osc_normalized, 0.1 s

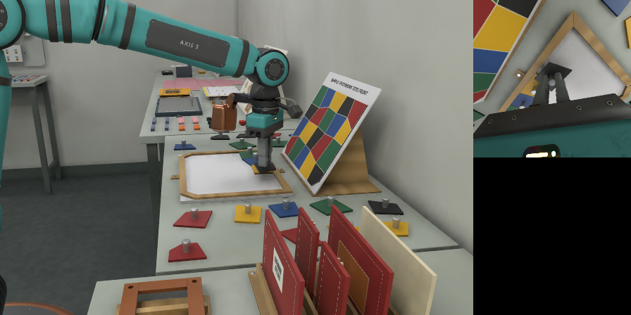R 648 345 55, 0 0 -100, -33 -94 0, 13. Camera 744 -624 383, -16 94 -31, 99 17 -1

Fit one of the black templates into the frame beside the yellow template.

[0.000, 0.002, -0.019, 0.001, 0.007, 0.007, 1.00]
